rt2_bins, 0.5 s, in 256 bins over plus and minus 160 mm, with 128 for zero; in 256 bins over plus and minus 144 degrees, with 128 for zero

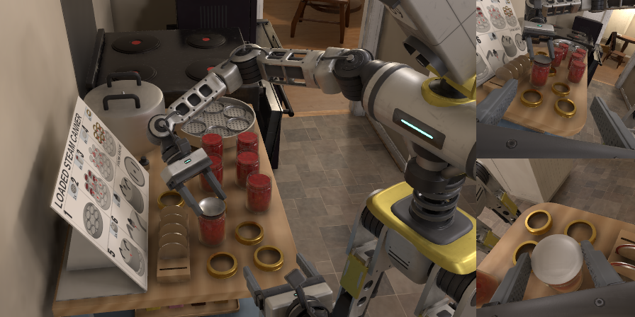R 391 -298 110, -17 78 -60, 98 21 0, 63. L 423 -10 177, -25 -95 -17, -97 26 0, 94. Base. Camera 840 491 891, -45 -67 -59, -83 55 1

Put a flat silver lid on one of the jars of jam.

0 128 129 126 128 128 128 75 128 128 128 128 128 128 37 128 128 128
